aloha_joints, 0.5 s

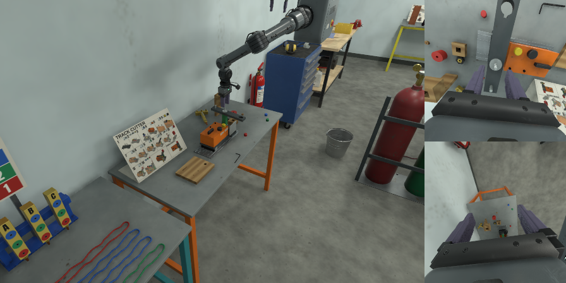R joints -14 141 48 129 -68 51 78, 340 -218 728, 0 0 -100, -100 0 0, 94. L joints 53 75 -87 91 -57 -9 103, 363 503 253, 0 0 -100, 0 100 0, 46. Torso joints 782. Base. Camera -467 1916 1079, 45 -68 -57, -84 -55 -1
[0.920, 1.311, -1.512, 1.594, -1.001, -0.165, 1.803, 0.49, -0.240, 2.460, 0.840, 2.248, -1.179, 0.883, 1.369, 1.00, 0.782, 0.000, 0.000, 0.000]

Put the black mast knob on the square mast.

[0.943, 1.238, -1.538, 1.643, -0.970, -0.248, 1.907, 0.52, -0.240, 2.461, 0.841, 2.248, -1.179, 0.883, 1.369, 1.00, 0.782, 0.000, 0.000, 0.000]
